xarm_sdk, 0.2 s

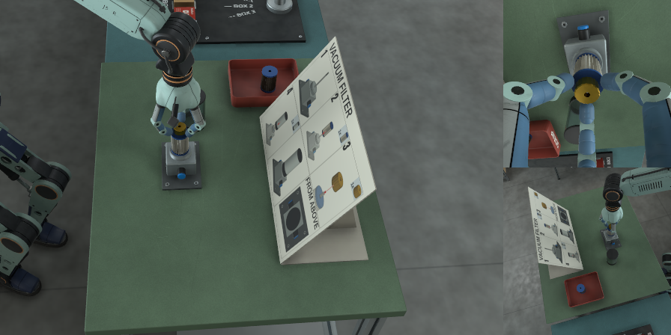R 581 -36 140, 0 1 -100, -96 28 0, 34, tips 0 -25 147, 22 13 146, -22 12 147. Camera 925 -907 1201, -12 60 -79, 96 28 6
arm.set_servo_cartesian([581.0, -36.3, 140.4, 179.9, 0.4, -106.0])
arm.set_gripper_position(203)
arm.move_thumb(0.0, -24.6, 146.5)
arm.move_index(21.6, 12.6, 146.3)
arm.move_middle(-22.0, 12.2, 146.8)

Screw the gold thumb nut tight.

arm.set_servo_cartesian([581.0, -36.3, 140.4, 179.9, 0.4, -106.5])
arm.set_gripper_position(145)
arm.move_thumb(0.0, -19.6, 146.5)
arm.move_index(17.6, 10.6, 146.3)
arm.move_middle(-17.0, 10.2, 146.8)
